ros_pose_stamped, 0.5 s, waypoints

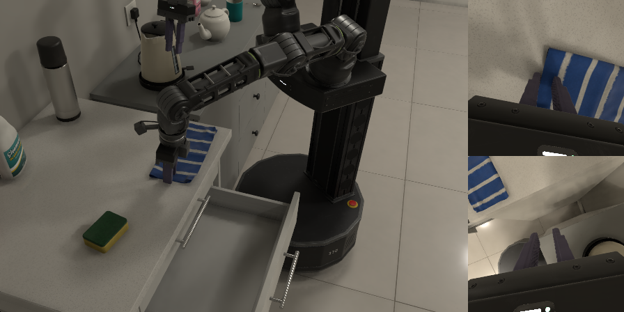R 520 -70 1082, 21 15 -97, 57 -82 0, 26. L 694 318 926, 6 -18 -98, -63 -77 10, 23. Camera 964 1243 1807, -34 -68 -65, -89 45 0
right_pose: {position: {x: 0.5203, y: -0.0696, z: 1.0818}, orientation: {x: -0.946, y: -0.295, z: -0.124, w: 0.040}}
right_gripper: {position: 0.0258}
left_pose: {position: {x: 0.6945, y: 0.3184, z: 0.9259}, orientation: {x: 0.938, y: -0.332, z: 0.060, w: 0.074}}
left_gripper: {position: 0.0229}

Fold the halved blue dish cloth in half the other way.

left_pose: {position: {x: 0.6875, y: 0.3099, z: 0.9242}, orientation: {x: 0.939, y: -0.330, z: 0.059, w: 0.077}}
left_gripper: {position: 0.0084}
